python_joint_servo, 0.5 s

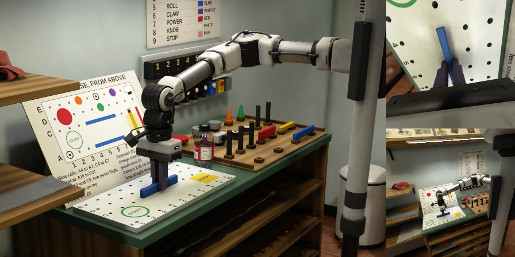R joints -25 91 -104 90 -89 76 -1, 437 513 31, -1 0 -100, 90 43 -1, 11. Torso joints 643. Base. Camera -830 1109 568, 85 -46 -27, -48 -88 1
arm.servo_j([-0.430, 1.583, -1.809, 1.575, -1.548, 1.331, -0.018])
arm.gripper.move(0.011)
torso.move(0.643)
base.move(0.000, 0.000, 0.000)

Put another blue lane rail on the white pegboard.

arm.servo_j([-0.428, 1.588, -1.805, 1.579, -1.544, 1.335, -0.018])
arm.gripper.move(0.032)
